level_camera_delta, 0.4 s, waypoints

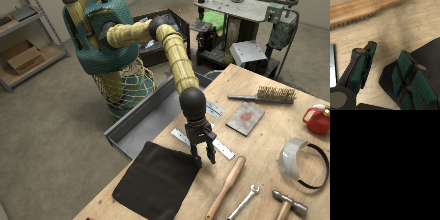R 53 716 340, 13 89 -45, -96 0 -28, 38. Camera 1673, -10 77 63, 99 13 0

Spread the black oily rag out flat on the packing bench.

R485527502500500499500
